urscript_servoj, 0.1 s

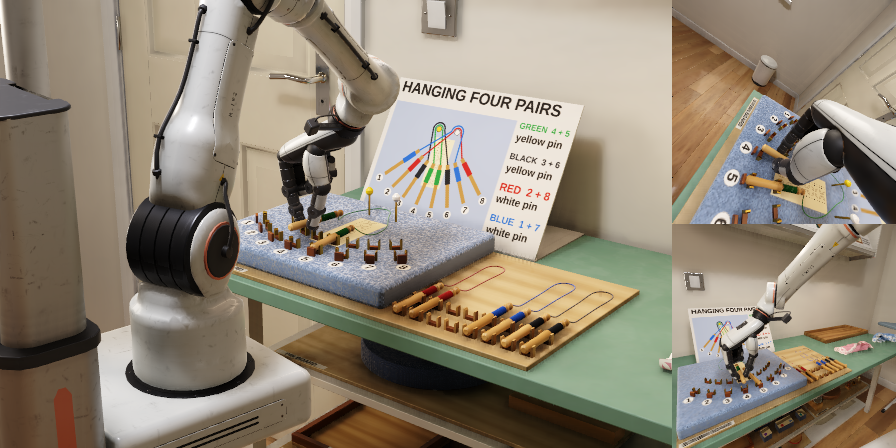R joints -21 18 108 31 61 -119, 498 315 96, 0 0 -100, -7 100 0, 0, tips 22 50 177, 23 80 178, 9 64 89, -15 61 80, -31 59 72. Torso joints 453. Camera -602 -1125 713, 60 73 -33, 78 -63 0
servoj([-0.3711, 0.3174, 1.8836, 0.5344, 1.0635, -2.0700])
rq_move(255)
set_thumb([0.022, 0.050, 0.177])
set_index([0.023, 0.080, 0.178])
set_middle([0.009, 0.064, 0.089])
set_ring([-0.015, 0.061, 0.080])
set_little([-0.031, 0.059, 0.072])
set_torso([0.453])

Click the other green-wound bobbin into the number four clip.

servoj([-0.3703, 0.3120, 1.9018, 0.5497, 1.0421, -2.0784])
rq_move(254)
set_thumb([0.024, 0.066, 0.172])
set_index([0.026, 0.064, 0.173])
set_ring([-0.014, 0.061, 0.080])
set_little([-0.030, 0.059, 0.073])
